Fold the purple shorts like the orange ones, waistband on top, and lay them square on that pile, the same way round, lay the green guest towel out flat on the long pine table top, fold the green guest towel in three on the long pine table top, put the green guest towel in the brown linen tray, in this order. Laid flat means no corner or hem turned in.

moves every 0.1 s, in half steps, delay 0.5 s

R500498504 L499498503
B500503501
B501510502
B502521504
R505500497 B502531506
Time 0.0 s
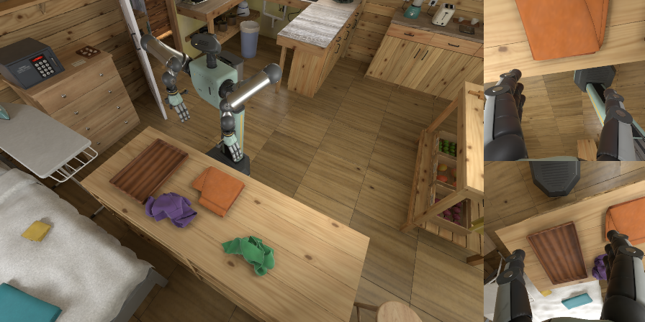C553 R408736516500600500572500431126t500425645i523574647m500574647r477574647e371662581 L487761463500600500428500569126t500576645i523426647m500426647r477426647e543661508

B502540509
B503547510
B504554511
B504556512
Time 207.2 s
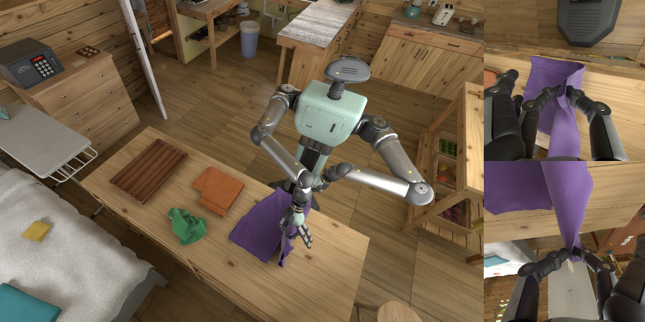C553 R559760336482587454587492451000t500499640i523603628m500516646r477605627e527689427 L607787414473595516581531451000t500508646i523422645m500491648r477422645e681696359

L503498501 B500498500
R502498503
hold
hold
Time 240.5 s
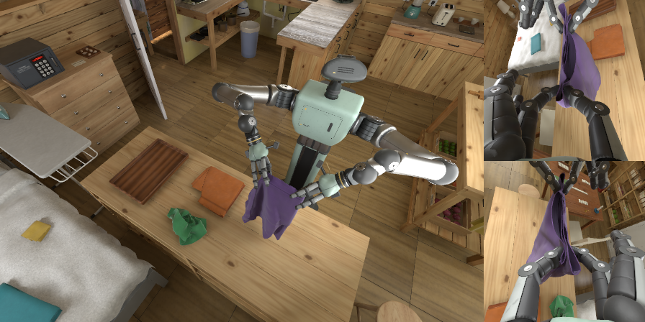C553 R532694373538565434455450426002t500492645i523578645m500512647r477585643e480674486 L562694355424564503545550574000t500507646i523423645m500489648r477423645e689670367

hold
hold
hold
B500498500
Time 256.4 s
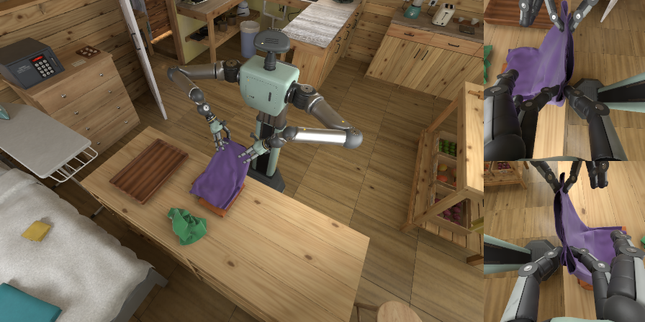C553 R485753475557575466449500414002t500492646i523578645m500511647r477587641e404699563 L517753457442574534551500586000t500507646i523423645m500489648r477423645e633694429

R502498508500498500500 L504498507500502500500
R504498516499496498500 L507498512501504502500
R506500524499494498500 L509498520501506502500
R508500527499494498500 L510498526499508503500
R509500529497492499500 L513500527499508503500
R510500531497492499500 L514500529501508502500
R512500530499492498500 L514500529501508502500
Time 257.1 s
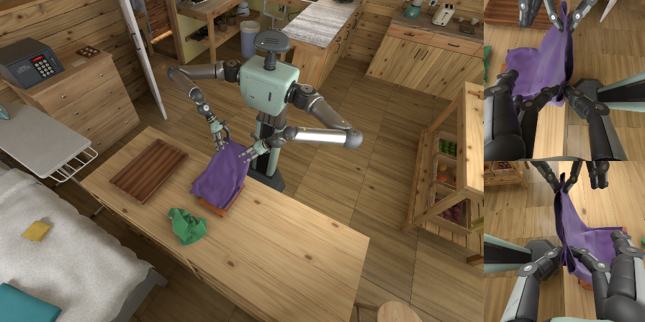C553 R486753476558574466450500414002t500492646i523578645m500511647r477587641e404699563 L517753458443574535552500585000t500507646i523423645m500489648r477423645e633694429

R511500528498492497500 L513500527501508502500
R509498525499492498500 L511500524501508502500
R506498519499494498500 L508500518499506503500
hold
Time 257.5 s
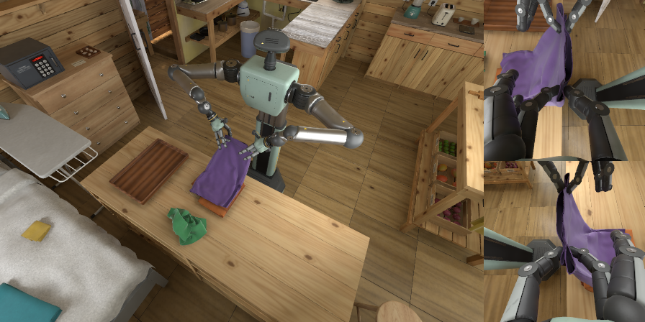C553 R488754482560573468454499411002t500492646i523578645m500511647r477587641e404699567 L519753463443573538556501583000t500507646i523423645m500489648r477423645e635694430

Rm500465479
hold
hold
R500498504 L502498503
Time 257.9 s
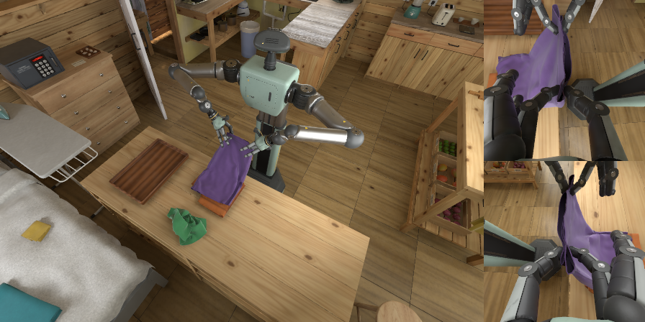C553 R490754487563572471459498409002t500492646i523578645m500511647r477587641e404700571 L521754468444572541561502579000t500507646i523423645m500489648r477423645e636695430

R500498504
hold
hold
L503498501
hold
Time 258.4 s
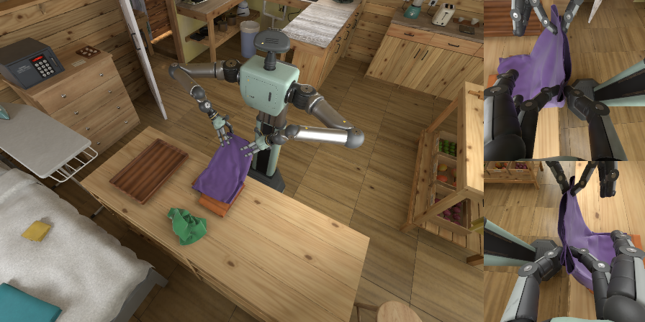C553 R490754487563572471460498408002t500492646i523578645m500511647r477587641e404700572 L521754469444572541561502579000t500507646i523423645m500489648r477423645e636695431

R497498495 L499498494
R492500486501502502500 L492498486500498500500
R484502472499504503500 L485502474499496498500
R479502459499506503500 L480504461499494498500
R477502454499508503500 L476504452497492499500e482494487
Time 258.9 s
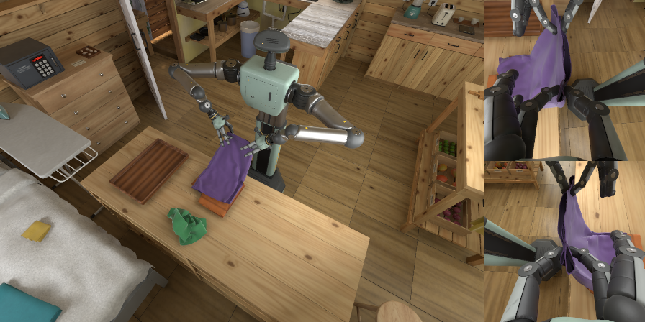C553 R490754487563572471460498408002t500492646i523578645m500511647r477587641e404700572 L521754469444572542561502579000t500507646i523423645m500489648r477423645e636695431

R476504452499508503500e499496466 L475506450497492499500
R475506455499508503500 L476506452497492499500
R475506455500508504500 L476508452496492497500
R477510458502508503500 L477510454496492497500
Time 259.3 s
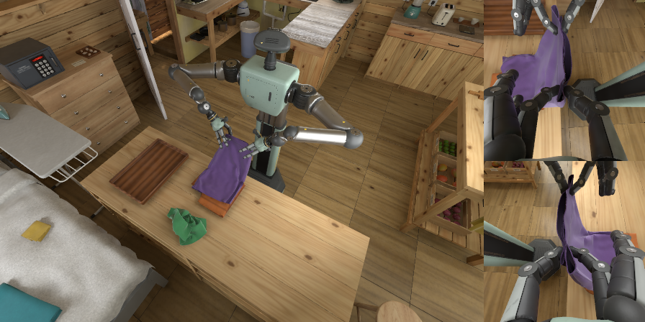C553 R488755483562572470458498409002t500492646i523578645m500511647r477587641e404700569 L519754465444572540560502580000t500507646i523423645m500489648r477423645e635695430

R476506456499508503500 L475508455497492499500
R473508455499506503500 L475508455497494499500
R470510455 L474508453
R471514456498502501500 L475510455497498502500
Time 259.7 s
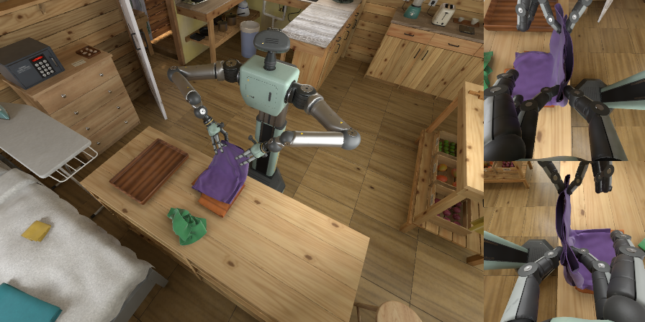C553 R482756472559573466453497412002t500492646i523578645m500511647r477587641e404700563 L513756453442573536555503583000t500507646i523423645m500489648r477423645e631694427

R471514456497502502500e504500470 L476514456
R471514456 L477516455497500502500
R471514456497500502500 L478516457
R474518457497500502500 L478518457
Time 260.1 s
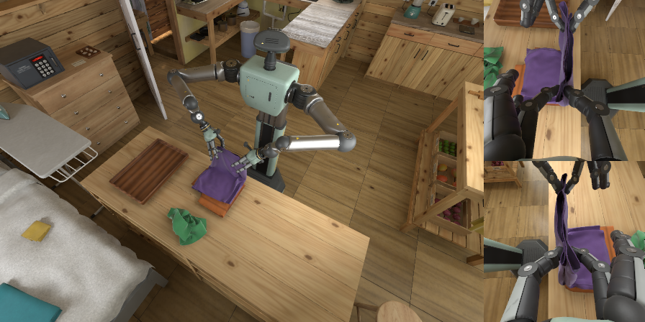C553 R476758461556575464449496414001t500492646i523578645m500511647r477587641e404701557 L507758443441574532552504586000t500507646i523423645m500489648r477423645e625695425

R476520456497500502500 L477518455496498500500
R474520457497500504500 L478518457e467500491
R472522458497502504500e511504466 L479522459497500502500
R475522459497502502500 L479524459497500502500
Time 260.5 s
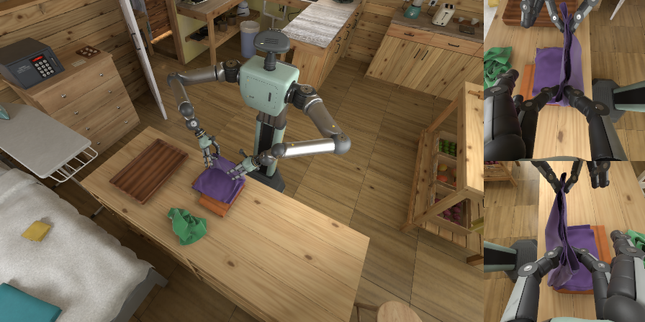C553 R470762451555574463449495414002t500492646i523578645m500511647r477587641e405702550 L501762433440574531551506586000t500507646i523423645m500489648r477423645e619697423

R476524461497500502500 L478528460497500502500
R478530464497500502500 L479532462
R477532462 L480534463497498502500
R476536465497502502500 L481534465
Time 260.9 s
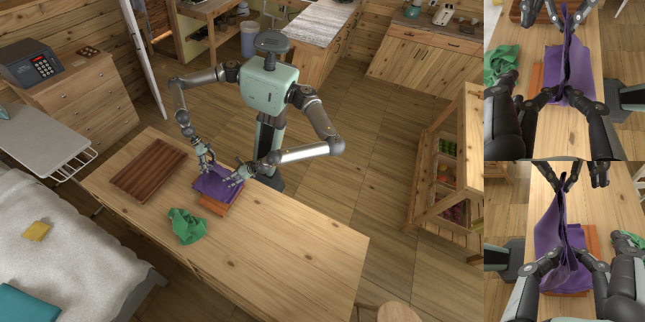C553 R464767441555575462449493414001t500492646i523578645m500511647r477587641e407704543 L495766423440574529551508586000t500507646i523423645m500489648r477423645e612698421

R478536469 L481534465496500500500
R479538470497500504500 L482536467496500500500
R479540470496500505500 L484540468497500502500
R482540471 L488544470497498502500
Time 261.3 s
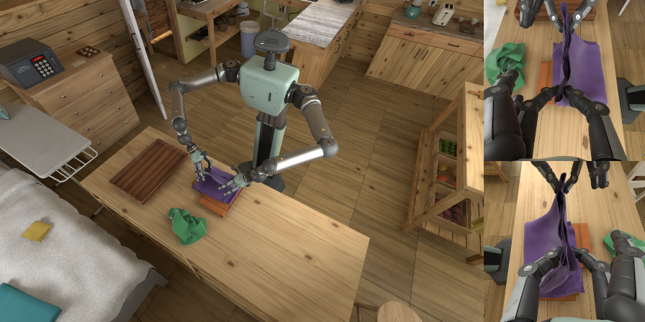C553 R459773432554574460449491414002t500492646i523578645m500511647r477587641e410705536 L490773414439574529551510585000t500507646i523423645m500489648r477423645e605700419

R484542475497502502500 L487544473497498502500
R485544476e521516468 L489546476497500502500
R487546480497500502500 L490548478497500502500e461522503
R487548480 L489548481
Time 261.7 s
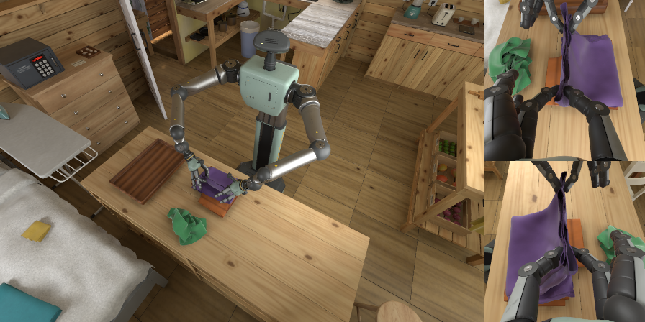C553 R454782425553574459450488414002t500492646i523578645m500511647r477587641e413709530 L485781406438574527551512585000t500507646i523423645m500489648r477423645e597703419

R490548483497500502500 L490548483496498500500
R492552486 L495554487496498500500
R492550490497502504500 L495552487497500502500
R493544492 L498544492497500502500
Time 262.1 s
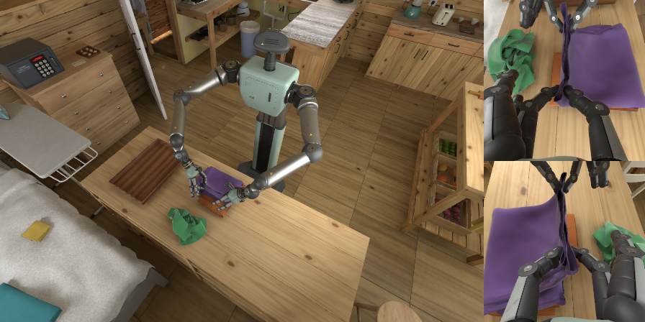C553 R451792418552574457449486415002t500492646i523578645m500511647r477587641e417713523 L482792400437573526551514585000t500507646i523423645m500489648r477423645e590709419

R494534494 L500534496
R498518497498500501500 L502520499
R499506503
hold
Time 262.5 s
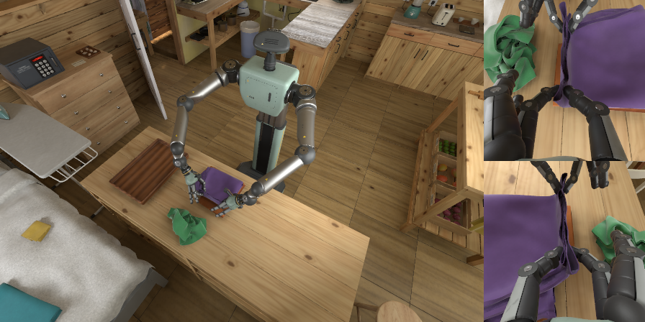C553 R448803414552574456450484415002t500492646i523578645m500511647r477587641e423718517 L479803396437573524551516585000t500507646i523423645m500489648r477423645e583714421

hold
hold
hold
R502500508502500499500 L502500503502500499500
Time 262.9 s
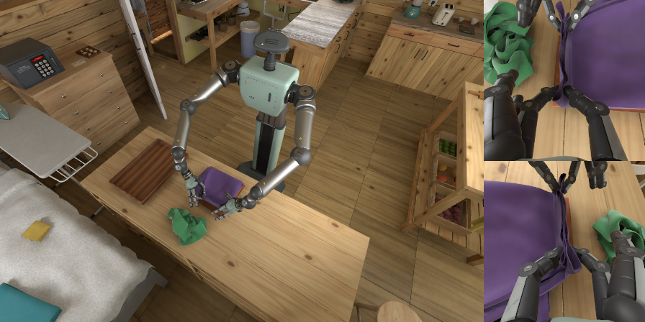C553 R447810412551574455450483415002t500492646i523578645m500511647r477587641e427722514 L479810395436573523551517584000t500507646i523423645m500489648r477423645e579719422

R504504511503500498500 L504502507503500498500
R505504513505500497500 L507504512505500497500
R506504515505500497500 L507504512505500497500
R505504513505500497500 L505504513505500497500
R505504513505500497500 L504504511504500495500
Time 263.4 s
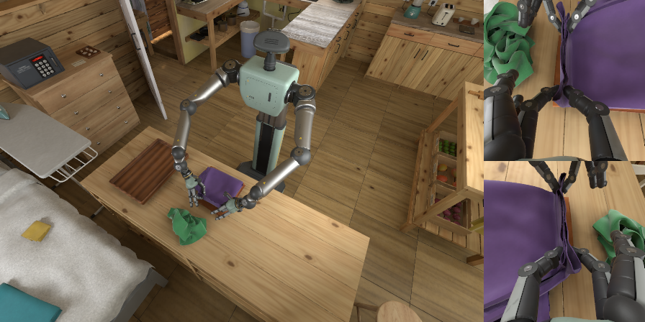C553 R447810413551574455450483415002t500492646i523578645m500511647r477587641e427722514 L479810395436573523550518585000t500507646i523423645m500489648r477423645e579719422

R503502510 L504502507
L502500503502500499500
hold
hold
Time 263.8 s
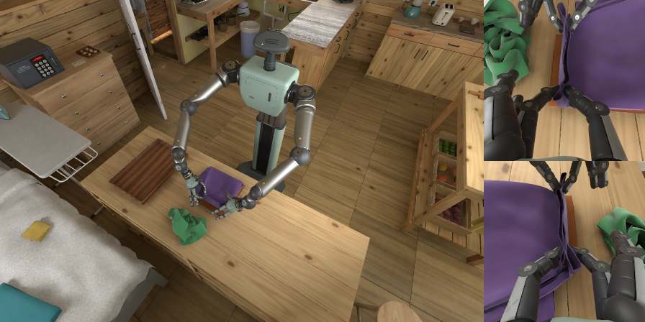C553 R448811415552574457450487415001t500492646i523578645m500511647r477587641e427722514 L479811397437573526551514585000t500507646i523423645m500489648r477423645e578720423

Rt500522487m500466480r500503498 Lt500477487r500499500
Rt500509494i500506497m500479489r500504497 Lt500490493i500493497m500522487r500493497
Rt500484500i500514492m500508499r500508494 Lt500517500i500486492m500492498r500483490
Rt500467500i500523485m500529500r500514490 Lt500533500i500479487m500471499r500482489
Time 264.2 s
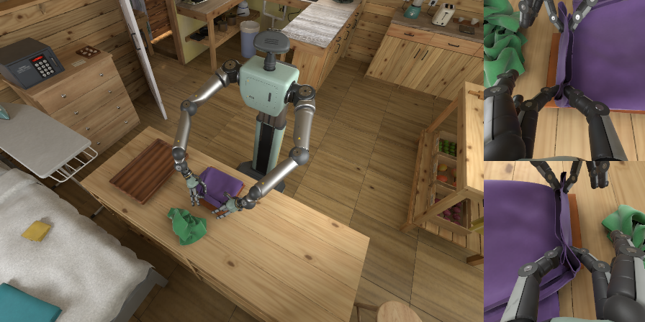C553 R449812416553574459449489414002t500492646i523578645m500511647r477587641e427723513 L480812398438574527551511585000t500507646i523423645m500489648r477423645e577720423

Rt500466500m500535500 Lt500534500m500465499r500486491
Rt500471499i500513490m500530500 Lt500527499i500489492m500469499r500489491
R504496503t500485498m500513499r500507494 Lt500517499i500493494m500486499r500493494
Rt500493499m500503499 Lt500508499m500497500
Rm500499500
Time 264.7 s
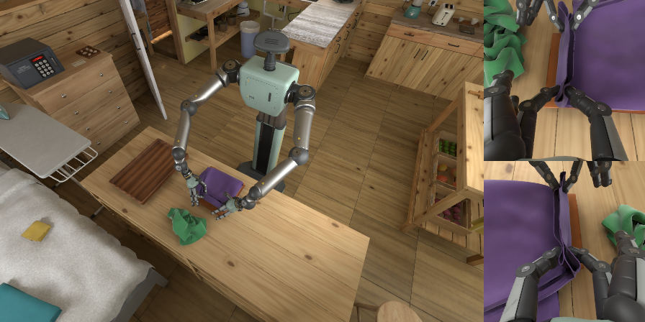C553 R449812416553574459449489414008t500487645i523586641m500512646r477589640e427723513 L480812398438574528551511585006t500512645i523414641m500488646r477413641e577720423

Rr500502498 Lr500496496
Lm500501500
hold
Rr500502498 Lr500496496
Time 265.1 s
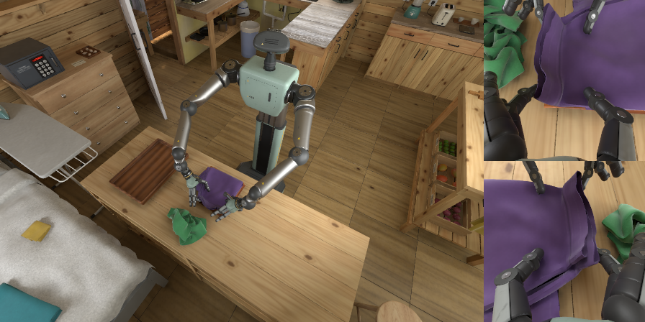C553 R449812416553574459449489414070t500456645i523602629m500544647r477600632e427723514 L480812398439574528551511585069t500542645i523399631m500455646r477401633e577720423

Rr500503497 Lr500496496
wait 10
R503498505
hold
hold
hold
R494496497 L501496493
R483494491 L500492479
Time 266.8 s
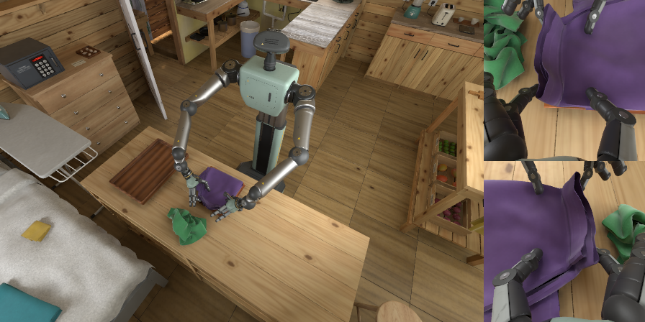C553 R449812416553574459449489414070t500455645i523603629m500543647r477600631e427723514 L480812398439574528551511585070t500544645i523397629m500457647r477400632e577720423

R471488489 L505486468
R460482490 L513482461
R457474501 L524478464
R459470513 L534474470
